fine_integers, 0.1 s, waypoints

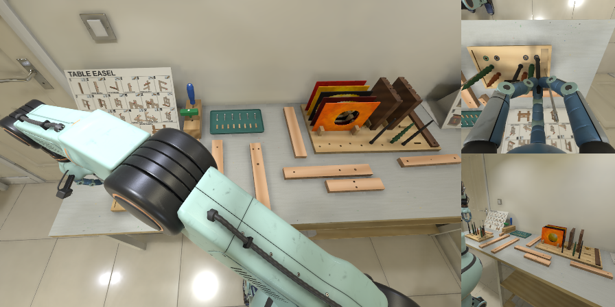R 283 613 194, 0 2 -100, 42 91 2, 1, tips 0 -8 146, 8 4 146, -8 4 146. Base. Camera 40 213 742, 54 3 -84, 5 -100 0
28329,61348,19443,-6808,-30617,-305,89,0,-805,14581,774,435,14597,-754,370,14593,0,0,0

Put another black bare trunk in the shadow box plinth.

28250,61358,19474,-6837,-30611,-318,588,0,599,13779,-1171,-637,13186,1216,-717,13160,40,-4,-6
